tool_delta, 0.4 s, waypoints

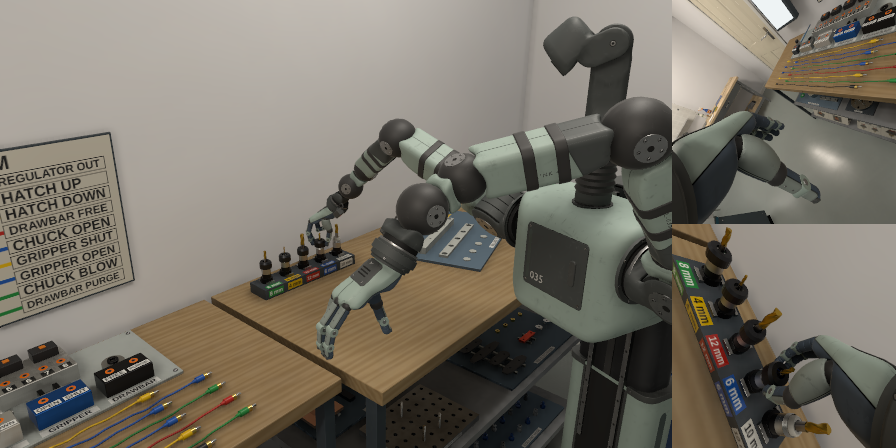R -63 628 1547, 0 100 -1, -91 1 41, 28, tips 12 19 104, 20 60 105, 5 59 105, -9 35 49. L 17 424 688, 0 100 0, 91 0 42, 81, tips 13 10 103, 18 -89 104, 3 -89 105, -11 -90 102. Base. Camera 1579, -1 35 94, 100 3 0

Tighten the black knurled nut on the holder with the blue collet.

R501500499500499607485t502509498i499496499m500496499r500500500 L500500500500500500500 B500500500
